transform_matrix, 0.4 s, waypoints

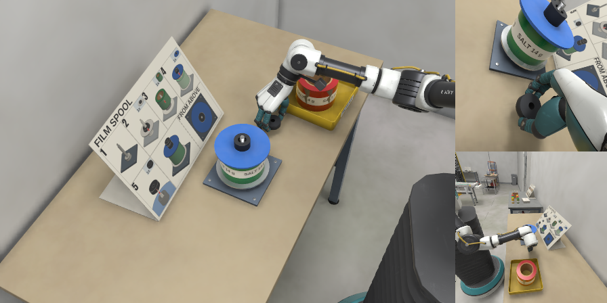R 471 -443 54, 0 -1 -100, 70 71 0, 39, tips 16 20 124, 25 74 125, 5 74 125, -9 40 59, -21 40 53. Base. Camera 424 576 1251, 11 -60 -80, -99 -14 -3
matrix: -0.715 0.700 0.002 0.471 0.700 0.715 -0.006 -0.443 -0.006 -0.003 -1.000 0.054; gripper: 0.039; thumb: 0.016 0.020 0.124; index: 0.025 0.074 0.125; middle: 0.005 0.074 0.125; ring: -0.009 0.040 0.059; little: -0.021 0.040 0.053
base: 0.000 0.000 0.000

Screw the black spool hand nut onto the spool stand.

matrix: -0.715 0.699 0.001 0.486 0.699 0.715 0.002 -0.407 0.001 0.002 -1.000 0.139; gripper: 0.024; thumb: 0.018 0.051 0.114; index: 0.022 0.057 0.121; middle: 0.005 0.056 0.120; ring: -0.010 0.040 0.057; little: -0.021 0.041 0.052
